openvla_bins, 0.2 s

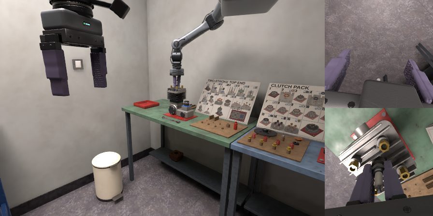R 108 -172 1311, 1 97 26, 95 -9 30, 20. L -155 -45 341, 1 97 26, 32 -25 92, 94. Base. Camera 403, -1 -97 -25

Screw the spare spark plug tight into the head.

128 128 128 129 211 150 0 128 128 128 128 128 128 255 128 128 128
